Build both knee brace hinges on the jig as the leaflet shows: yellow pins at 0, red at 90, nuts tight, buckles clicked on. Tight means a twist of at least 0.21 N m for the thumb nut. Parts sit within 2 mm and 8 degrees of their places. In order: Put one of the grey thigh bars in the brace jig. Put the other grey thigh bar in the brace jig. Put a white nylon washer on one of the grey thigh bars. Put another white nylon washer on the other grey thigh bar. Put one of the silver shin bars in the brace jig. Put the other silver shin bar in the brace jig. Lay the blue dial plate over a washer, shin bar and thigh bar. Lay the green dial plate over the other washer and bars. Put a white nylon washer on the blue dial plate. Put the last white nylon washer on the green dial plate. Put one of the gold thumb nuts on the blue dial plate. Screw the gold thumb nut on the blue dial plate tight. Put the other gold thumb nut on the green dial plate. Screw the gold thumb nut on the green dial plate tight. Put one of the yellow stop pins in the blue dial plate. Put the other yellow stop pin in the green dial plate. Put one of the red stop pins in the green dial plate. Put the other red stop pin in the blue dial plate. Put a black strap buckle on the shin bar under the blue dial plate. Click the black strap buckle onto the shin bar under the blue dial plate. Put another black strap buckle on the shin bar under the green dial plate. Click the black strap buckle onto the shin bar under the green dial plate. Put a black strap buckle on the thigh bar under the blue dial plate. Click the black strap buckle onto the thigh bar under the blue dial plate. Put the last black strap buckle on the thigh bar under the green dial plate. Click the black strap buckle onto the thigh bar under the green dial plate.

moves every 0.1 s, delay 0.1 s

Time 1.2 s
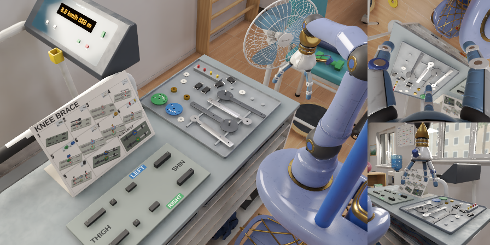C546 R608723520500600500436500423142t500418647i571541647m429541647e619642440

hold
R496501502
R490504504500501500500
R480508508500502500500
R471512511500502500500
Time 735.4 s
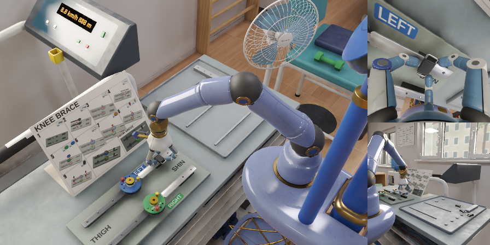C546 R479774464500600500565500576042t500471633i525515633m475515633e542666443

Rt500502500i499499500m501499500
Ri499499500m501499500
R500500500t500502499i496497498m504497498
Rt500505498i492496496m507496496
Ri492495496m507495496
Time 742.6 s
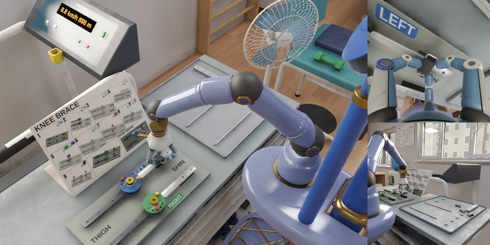C546 R479773464500600500565500576031t500476632i520512632m480512631e543666443

R500501500
hold
R501501500
hold
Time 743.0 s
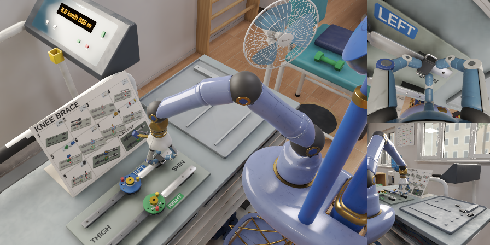C546 R479774464500600500565500576030t500476632i520512632m480512631e542666443

hold
hold
R500501500
hold
hold
Rt500503499i497497499m503497499
Rt500501500i499500500m501500500
Rt500499500i501500500m499500500
Rt500498500i502501500m498501500
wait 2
Rt500498500i503501500m497501500
R500499500i502501500m498501500
hold
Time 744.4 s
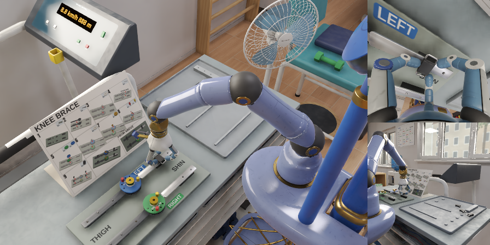C546 R479774464500600500565500576037t500473632i522514631m478514631e542666443

Rt500499500
Ri501500501m499500501
R500499500m498500501
R500497500t500499500i502501501m498501501
R500494500
R500491500t500498500i502501500m498501500
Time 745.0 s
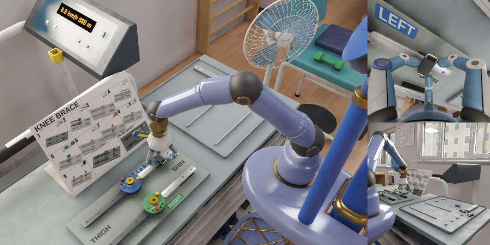C546 R479773464500600500565500576041t500471632i524514632m475514632e543666443

R500490500
R501491500m499500500
R501493500
R500495500
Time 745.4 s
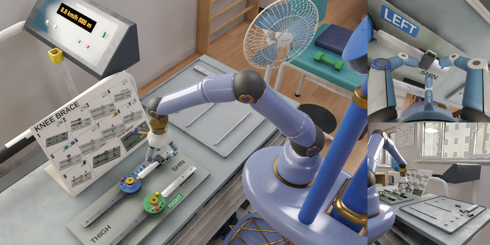C546 R479770464500600500565500576044t500470632i526515632m474515632e544665443

hold
hold
hold
R502497503500498500500
R504493508500496500500i501500500m499501500
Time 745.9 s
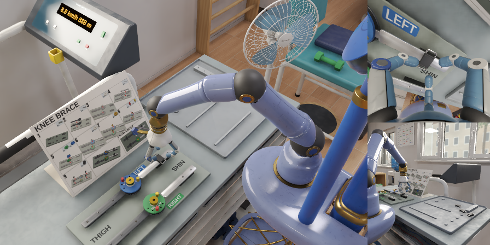C546 R479769464500600500565500576044t500470632i526515632m474515632e545664443

R507490514500493500500
R509490519500491500500
R511491525500488500500
R512494531500486500500
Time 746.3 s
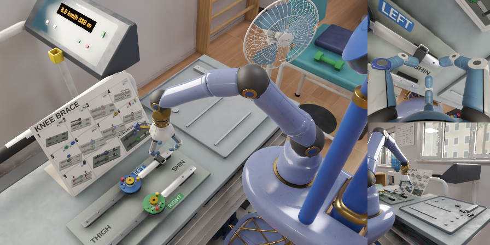C546 R482765469500600500558500582045t500470632i527515632m473516632e547662446

R512496536500484500500
R513497538500483500500
R514498539500483500500
R513499539500483499500
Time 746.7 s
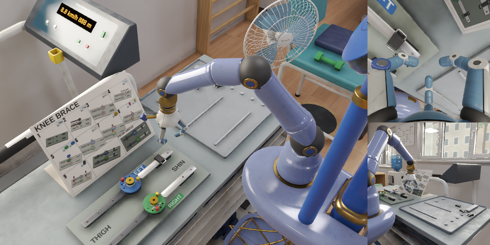C546 R487763485499600500537501593045t500470632i527515632m473516632e550660454

R512499540501483499500
R512499541501483500500
R512499541500483500500
R511498540500483500500
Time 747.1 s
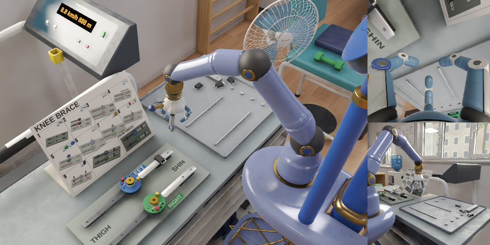C546 R493763502500600500511500599045t500470632i527515632m473516632e551661464

R511498539500483500500
R512499539500483501500
R513500540501483501500
R513501540501484500500
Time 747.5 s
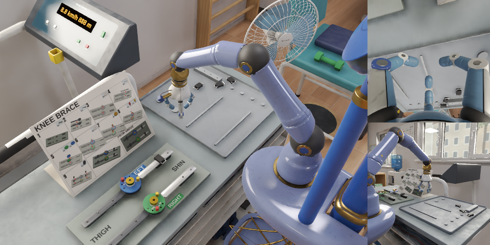C546 R498762520500600499485501599045t500470632i527515632m473516632e552663474

R513503541500485500500
R512505543500485500500
R513506543501486500500
R513506541501486500500
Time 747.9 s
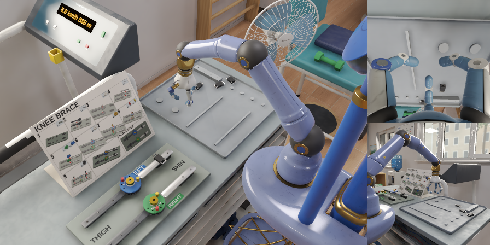C546 R503763539500600499462501592045t500470632i527515632m473516632e553668485

R515506540500486500500
R516506541500486501500
R515506540501486501500
R514506540501486500500
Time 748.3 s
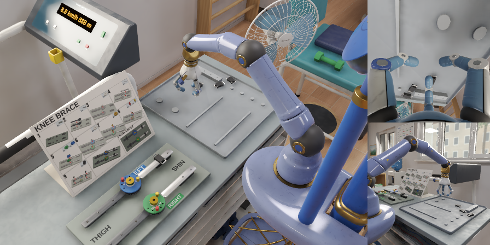C546 R509766557500600499443501582045t500470632i527515632m473516632e555676497

R512507539501487500500
R511510537501488500500
R510512530501491500500
R507514523501495500500
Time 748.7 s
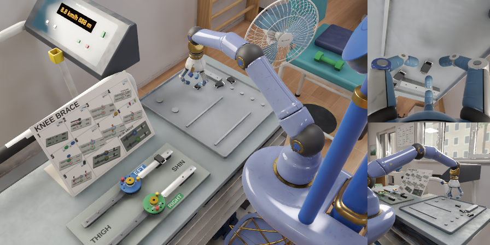C546 R514769574500600499428500569045t500470632i527515632m473516632e557688508

R504515517
R503515512500499501500
R502512508
R502508506501500500500
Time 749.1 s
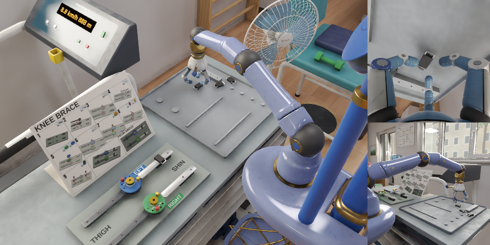C546 R517776582500600499424500565045t500470632i527515632m473516632e558698514

R501505503
hold
hold
hold
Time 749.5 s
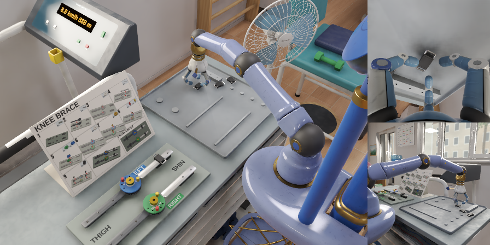C546 R517778584500600500424500565045t500470632i527515632m473516632e558701515

hold
R501501499
R501504499
R501505499
R502506499i499500500m501499500
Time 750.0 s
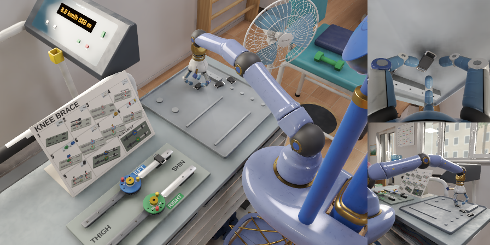C546 R517779584500600500424500565045t500470632i527515632m473516632e558700515

R501505499i498499499m502499499
R500505500i499500500m501499500
R499506500i499499500m501499500
R500505500t500502500i496498499m504498499
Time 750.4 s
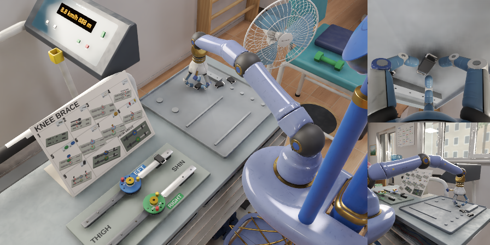C546 R518782583500600500424500565044t500470632i526515632m474515632e558700515

R500503500t500498501i500500501m500500501
Rt500500501
Ri502501501
Rt500501500
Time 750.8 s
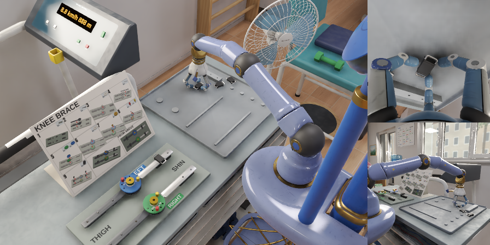C546 R518783583500600500424500565043t500469633i525514633m475514633e558701515

hold
Rt500502499i499499499m501499499
Rt500504499i496498498m504498498
R501500500t500505500i496498500m504498500
Rt500505500i496498500m504498500
Ri497498501m503498501
R500500500t500499500i500499500m500499500
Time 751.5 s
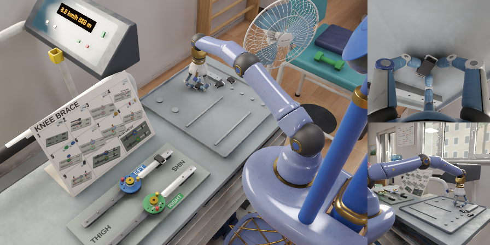C546 R518783583500600500424500565035t500475632i522513632m478513632e558701515

Rt500500499i497498499m502498499
Rt500503498i495497497m505497497
Rt500504498i494497497m506497497
Rt500506498i495497497m506496497
hold
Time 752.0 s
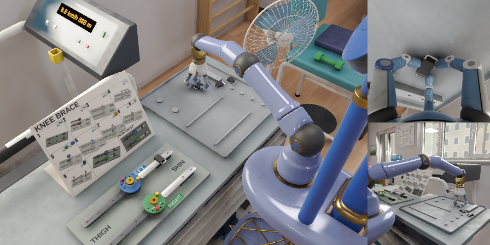C546 R518783583500600500424500565030t500475632i518512631m482512631e558701515

Ri497496499m503496499
hold
hold
hold
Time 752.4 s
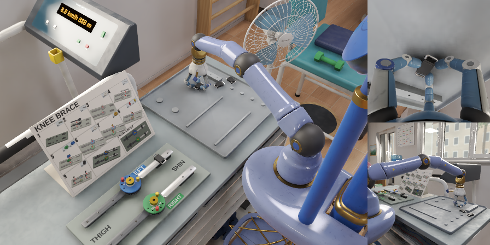C546 R518783583500600500424500565028t500476632i518512632m482511632e558701515

hold
Ri498495498
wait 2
Rm501495498
hold
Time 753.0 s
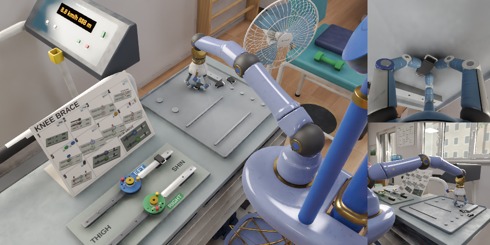C546 R518783583500600500424500565028t500475632i518511632m483511632e558701515

hold
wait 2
R500499500
R500498500i499495498
R500495500
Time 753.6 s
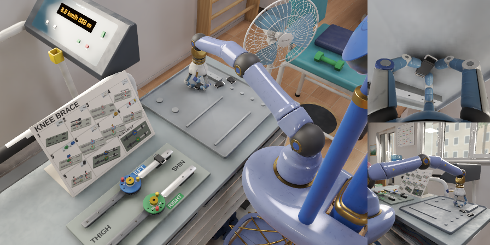C546 R518783583500600500424500565028t500475633i518511632m482511631e558701515

R501492500
R500491500
R500490498
R499488495
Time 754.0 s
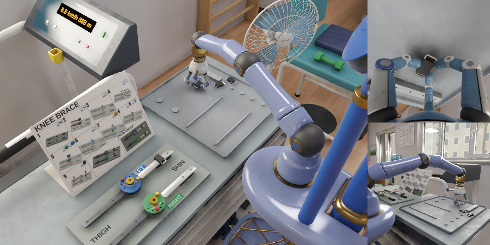C546 R518780583500600500424500565028t500475633i518511632m482511631e558700515

R499485493
R499482491
R499482488t500506497m500495499
R499483483499503500500
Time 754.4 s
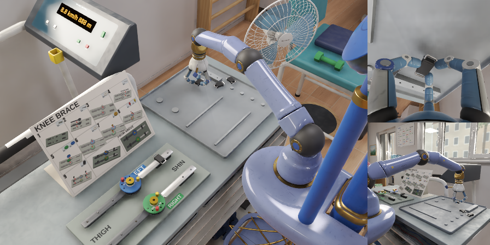C546 R517774581500600500424499565028t500475633i518511632m482511631e559693512

R499486479499506500500
R498489472500510500500
R498492466500513500500
R497494462499515499500
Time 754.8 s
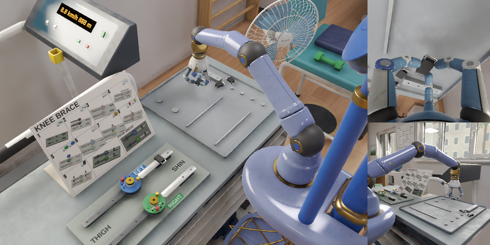C546 R517768571499600500430499572029t500475632i518511632m482511632e559682505

R497495461499517499500
R496496459499517500500
R496496459499517500500
R496495460499517500500
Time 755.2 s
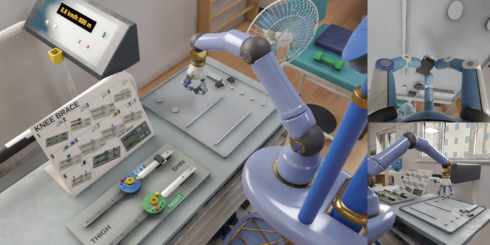C546 R516766554499600500450499586029t500475632i518511632m482511632e559670493

R496495460499517499500
R496495460500517499500
R496495461500517500500
R497495461499516500500
